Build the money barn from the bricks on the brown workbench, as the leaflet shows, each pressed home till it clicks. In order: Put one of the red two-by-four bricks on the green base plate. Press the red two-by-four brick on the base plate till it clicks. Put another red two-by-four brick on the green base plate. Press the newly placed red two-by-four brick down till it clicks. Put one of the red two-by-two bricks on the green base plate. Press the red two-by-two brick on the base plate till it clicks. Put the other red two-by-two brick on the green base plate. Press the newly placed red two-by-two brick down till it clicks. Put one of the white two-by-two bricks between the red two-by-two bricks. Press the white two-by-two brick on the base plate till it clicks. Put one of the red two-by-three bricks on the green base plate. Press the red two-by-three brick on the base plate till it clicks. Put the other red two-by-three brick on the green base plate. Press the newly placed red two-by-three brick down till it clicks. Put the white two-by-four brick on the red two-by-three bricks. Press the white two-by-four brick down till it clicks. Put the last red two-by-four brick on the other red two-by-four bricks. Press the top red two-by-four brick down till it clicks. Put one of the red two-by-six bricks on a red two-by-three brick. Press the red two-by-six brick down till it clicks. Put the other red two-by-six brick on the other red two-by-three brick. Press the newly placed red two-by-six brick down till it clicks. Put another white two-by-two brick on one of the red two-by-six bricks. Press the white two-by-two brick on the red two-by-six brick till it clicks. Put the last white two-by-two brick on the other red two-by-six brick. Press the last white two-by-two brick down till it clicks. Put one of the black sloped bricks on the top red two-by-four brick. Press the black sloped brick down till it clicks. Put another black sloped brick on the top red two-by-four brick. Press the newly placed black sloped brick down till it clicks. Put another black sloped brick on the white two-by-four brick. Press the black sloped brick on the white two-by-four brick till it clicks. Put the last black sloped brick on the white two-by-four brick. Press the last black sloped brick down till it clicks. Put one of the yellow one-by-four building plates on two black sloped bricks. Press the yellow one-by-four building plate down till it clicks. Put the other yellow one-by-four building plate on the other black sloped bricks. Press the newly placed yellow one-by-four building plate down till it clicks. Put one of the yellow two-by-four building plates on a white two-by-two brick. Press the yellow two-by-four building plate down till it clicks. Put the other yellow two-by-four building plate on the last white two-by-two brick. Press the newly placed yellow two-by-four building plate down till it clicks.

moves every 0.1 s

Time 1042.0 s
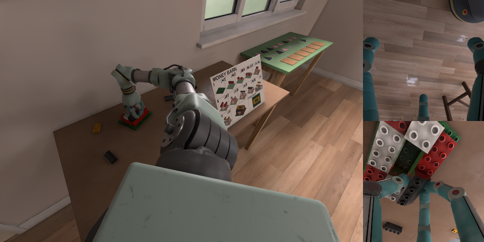C547 R438646393506600496590493457021t500467647i507508646m491507647e499579369 L457581080500600500522500597142t500582647i571459647m429459647e407528128 E422547

R501508499m497497500
R501502500m495496500
R501497500t500501499m493495500
R500496500t500503498m492495501
Rt500506498m493496502
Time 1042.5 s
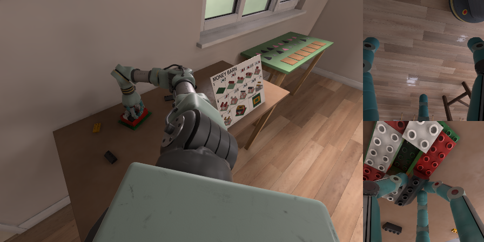C547 R439646393507600496590492457023t500463646i506506646m487504646e499578368 L457581080500600500522500597142t500582647i571459647m429459647e407528128 E422547

hold
hold
hold
hold
Rt500489500i507504500m493504500
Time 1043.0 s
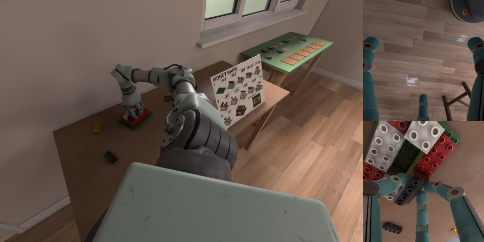C547 R439646393507600495590492457024t500464646i506506646m486504647e499578368 L457581080500600500522500597142t500582647i571459647m429459647e407528127 E422547

Rt500483499m494504499
Rt500482499m494504499
Rt500494500i507503500m497504500
Rt500504500i507502500m500503500
Rt500508501i505501501m502502501
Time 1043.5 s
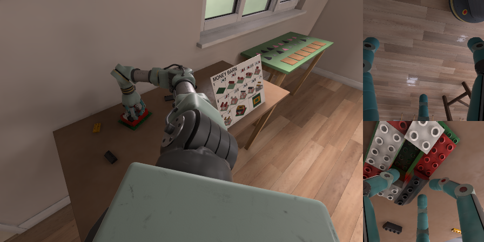C547 R439646393507600496590492457045t500451646i516511645m480510647e499578368 L457581080500600500522500597142t500582647i571459647m429459647e407528127 E422547

Rm502501500
hold
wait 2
R501492499
R501485499
R498480499502500504500
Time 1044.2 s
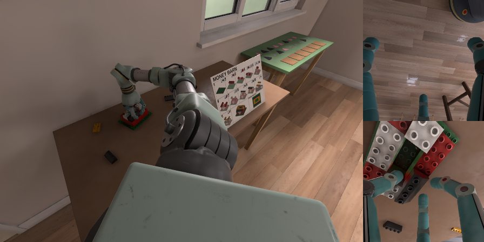C547 R439644393507600496590492457042t500455647i518511647m482510647e500577369 L457581080500600500522500597142t500582647i571459647m429459647e407528127 E422547

R494481499505500507500
R488485498504500507500
R484490498
R486494499
hold
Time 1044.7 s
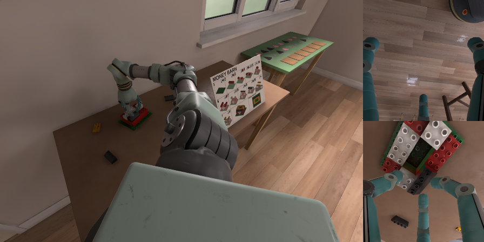C547 R434639393500600500590500457042t500455647i518511647m482510647e500576369 L457581080500600500522500598142t500582647i571459647m429459647e407528128 E422547

hold
hold
hold
hold
hold
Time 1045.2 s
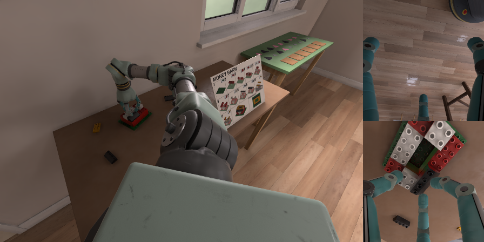C547 R433639393500600500590500457042t500455647i518511647m482510647e499576369 L457581080500600500522500597142t500582647i571459647m429459647e407528127 E422547

Rt500514501i494496501m507497501
Rt500508504
Rt500508503i493496500m507496500
Rt500510502i491495498m509495498
Rt500514500i492495498
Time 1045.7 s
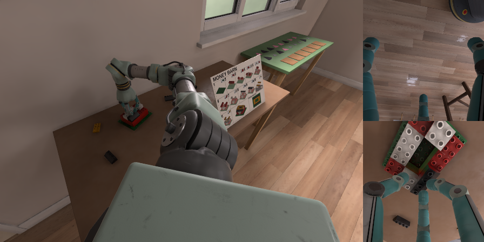C547 R433639393500600500590500457023t500466650i511507647m489506647e499576369 L457581080500600500522500597142t500582647i571459647m429459647e407528127 E422547

Rt500515499
Rt500516497
Rt500517496m502499499
hold
hold
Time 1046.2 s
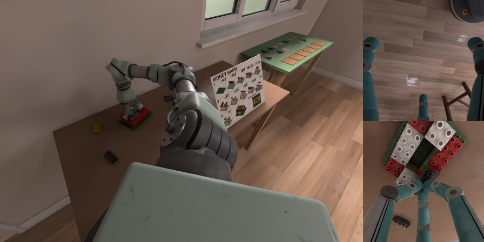C547 R433639393500600500590500457001t500491647i507503646m493504646e499576369 L457581080500600500522500597142t500582647i571459647m429459647e407528127 E422547

Rt500503499
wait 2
R499503499
R498508499i499499499
R499515499
R501519499
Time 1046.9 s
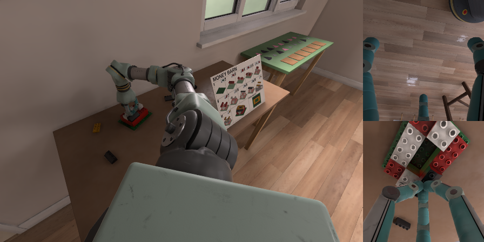C547 R432641393500600500590500456000t500491647i507503646m493503646e498577369 L457581080500600500522500597142t500582647i571459647m429459647e407528128 E422547

R503520498501500500500i498499499m502499499
R504523498i497500499m503500500
Ri496501500m505502500
R502519500i495503501m506503501
R501511500i493504501m509504500
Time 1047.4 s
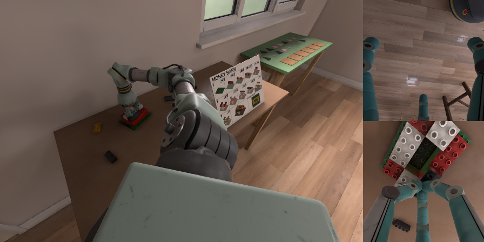C547 R432642394499600501590502456000t500491647i506502645m494501645e498578370 L456582081500600500522500597142t500582647i571459647m429459647e406529130 E422547

R500502501i491504500m511505499
R500501501i491505500m511506500
hold
Ri500499499m500499499
Rm500498498
